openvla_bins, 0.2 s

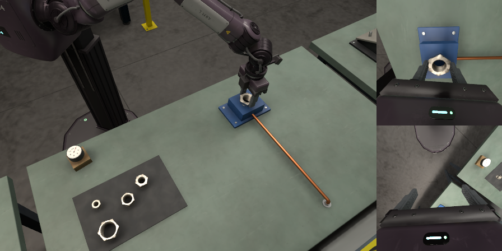R -638 -146 636, 0 56 83, 94 29 -20, 110. L 217 -100 938, 1 56 83, 40 76 -52, 52. Base. Camera 1642, 0 -56 -83

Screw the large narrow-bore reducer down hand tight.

128 128 128 128 128 128 255 128 128 128 129 173 195 97 128 128 128
